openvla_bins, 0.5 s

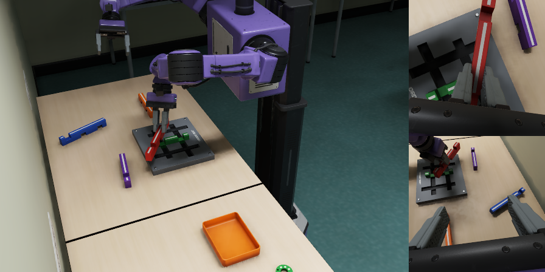R -342 -321 1681, 12 93 -33, -95 2 -30, 94. L -153 -25 1537, -7 99 13, -98 -9 18, 19. Base. Camera 936, -3 -82 -57

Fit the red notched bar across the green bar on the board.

128 128 128 128 128 128 255 153 110 154 126 69 88 1 128 128 128
